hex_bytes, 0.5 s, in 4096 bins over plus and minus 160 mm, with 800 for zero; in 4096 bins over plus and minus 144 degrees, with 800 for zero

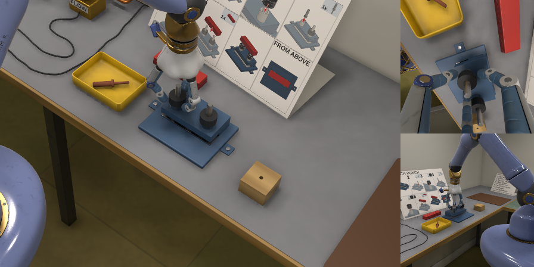R 33 1032 929, 0 100 0, 100 0 9, 42, tips 0 -29 146, 25 15 146, -25 14 146. Base. Camera 1104, 6 78 63, 100 -8 0

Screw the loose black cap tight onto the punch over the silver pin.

8048037F48047FF46FAF68007EF802800800800800800800800800800
